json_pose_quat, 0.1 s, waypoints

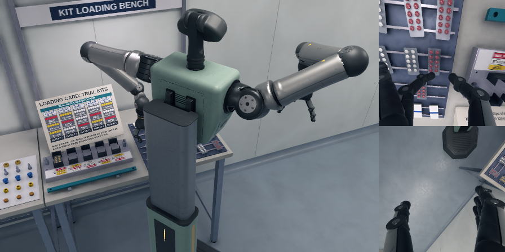R 413 -313 398, 0 0 -100, 0 100 0, 126, tips 0 -75 145, 23 74 147, 0 74 147, -23 74 147. L 176 396 79, 0 0 -100, -83 55 0, 26, tips 0 23 145, 23 -102 129, 0 -21 146, -23 -103 129. Base. Camera -956 -644 1312, 67 44 -60, 56 -83 1
{"right": {"position": [0.413, -0.313, 0.398], "rotation": [0.001, 0.000, -1.000, 0.000], "gripper": 0.126, "thumb": [0.000, -0.075, 0.145], "index": [0.023, 0.074, 0.147], "middle": [0.000, 0.074, 0.147], "ring": [-0.023, 0.074, 0.147]}, "left": {"position": [0.176, 0.396, 0.079], "rotation": [0.000, 0.472, -0.881, -0.001], "gripper": 0.026, "thumb": [0.000, 0.023, 0.145], "index": [0.023, -0.102, 0.129], "middle": [0.000, -0.021, 0.146], "ring": [-0.023, -0.103, 0.129]}, "base": [0.000, 0.000, 0.000]}

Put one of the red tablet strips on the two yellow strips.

{"right": {"position": [0.411, -0.313, 0.399], "rotation": [0.000, 0.000, -1.000, 0.000]}, "left": {"position": [0.194, 0.379, 0.060], "rotation": [0.000, 0.472, -0.881, 0.000], "thumb": [0.000, 0.022, 0.145], "ring": [-0.023, -0.102, 0.130]}}
